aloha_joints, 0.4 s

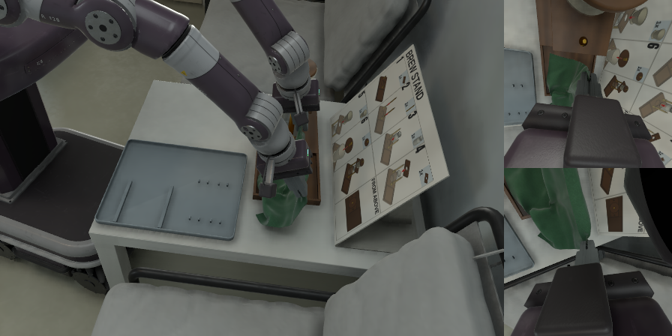R joints -9 71 12 48 20 25 -111, 681 -54 142, 40 21 -89, 88 20 44, 2. L joints -13 80 -12 64 -26 44 136, 633 124 152, 19 26 -95, 94 22 25, 5. Torso joints 486. Base. Camera 743 -652 844, -18 65 -74, 94 34 6
[-0.230, 1.390, -0.217, 1.117, -0.448, 0.767, 2.367, 0.05, -0.165, 1.237, 0.215, 0.838, 0.346, 0.428, -1.945, 0.02, 0.486, 0.000, 0.000, 0.000]

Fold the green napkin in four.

[-0.231, 1.377, -0.214, 1.134, -0.452, 0.759, 2.374, 0.00, -0.163, 1.219, 0.226, 0.853, 0.355, 0.419, -1.956, 0.00, 0.486, 0.000, 0.000, 0.000]
